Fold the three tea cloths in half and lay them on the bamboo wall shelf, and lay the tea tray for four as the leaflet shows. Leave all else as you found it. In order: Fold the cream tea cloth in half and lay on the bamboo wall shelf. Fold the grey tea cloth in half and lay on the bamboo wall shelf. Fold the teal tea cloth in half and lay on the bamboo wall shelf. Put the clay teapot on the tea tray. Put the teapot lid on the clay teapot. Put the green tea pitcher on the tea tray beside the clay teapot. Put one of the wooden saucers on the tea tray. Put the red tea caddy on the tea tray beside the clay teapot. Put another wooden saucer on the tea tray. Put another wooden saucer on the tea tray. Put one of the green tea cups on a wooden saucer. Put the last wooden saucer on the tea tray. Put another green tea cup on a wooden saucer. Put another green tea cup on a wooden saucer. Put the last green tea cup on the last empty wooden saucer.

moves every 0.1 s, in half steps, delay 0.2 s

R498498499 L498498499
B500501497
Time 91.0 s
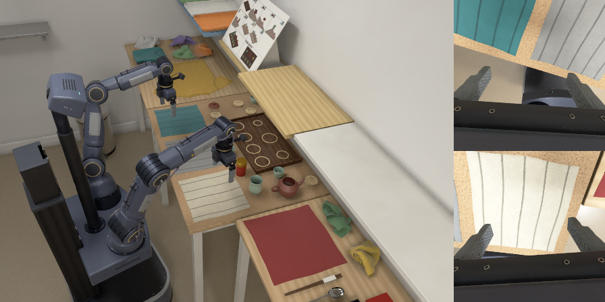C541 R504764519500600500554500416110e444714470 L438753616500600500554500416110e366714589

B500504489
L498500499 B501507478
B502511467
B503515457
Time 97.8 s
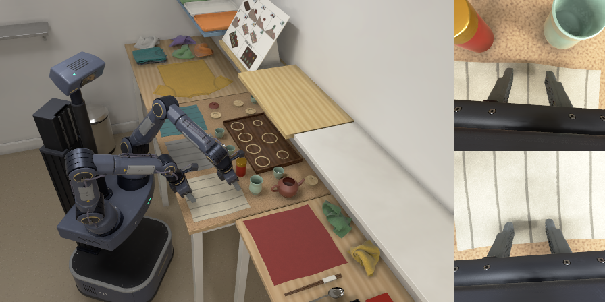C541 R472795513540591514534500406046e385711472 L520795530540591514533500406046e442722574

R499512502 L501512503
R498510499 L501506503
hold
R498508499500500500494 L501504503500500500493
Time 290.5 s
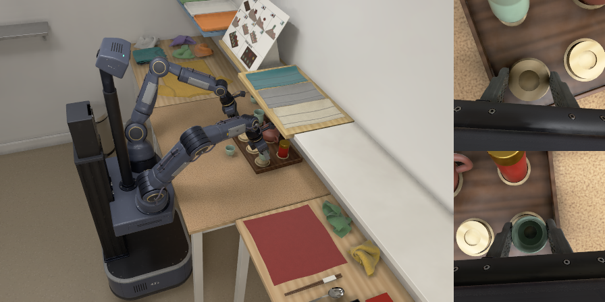C541 R555785572542590514533499406048e477714510 L527791642544590498496500400059e427712646

R497500501 L498502499
hold
hold
hold
hold
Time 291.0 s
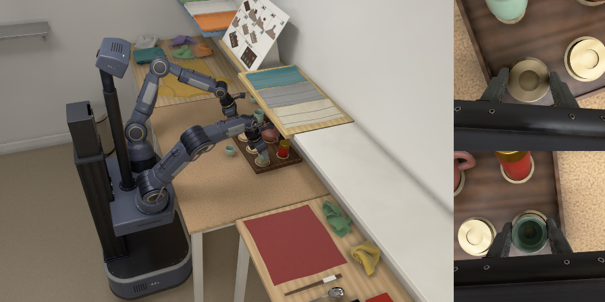C541 R554786573542590514533499406048e477714510 L527792642544590498496500400059e427712646

hold
R498498499
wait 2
L498500499
R500500500 L498502499
R500502500 L498504499
R500502500 L498504499
R499502502 L497504501
R499502502 L499504502
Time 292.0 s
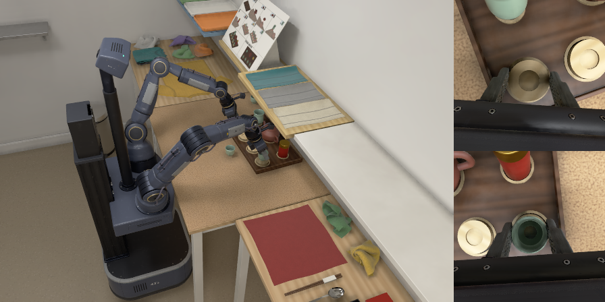C541 R555786573541590514533499406048e477714510 L527793642544590498496500400059e427712646

L499504502
R498502499 L498504499
hold
hold
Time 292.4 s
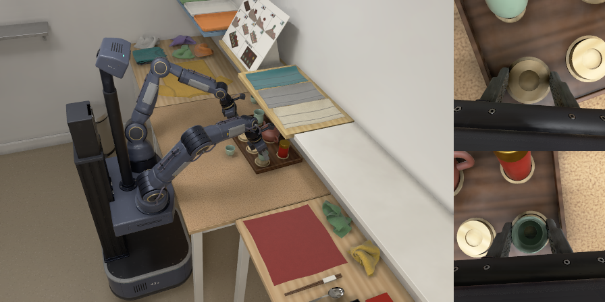C541 R555787573542590514533499406048e477714510 L527794642544590498496500400059e428712646

hold
L498500499500500500514
L498500499500500500505
hold
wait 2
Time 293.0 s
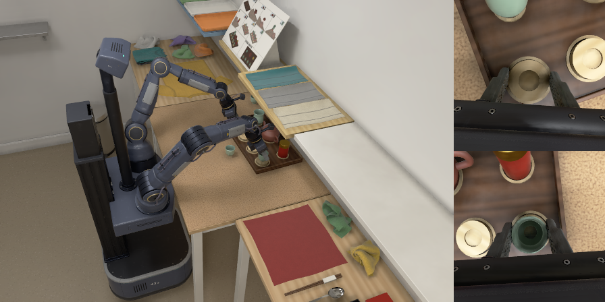C541 R555787573542590514533499406048e477714510 L527794642544590498496500400060e428712646

hold
L498498499500500500505
hold
hold
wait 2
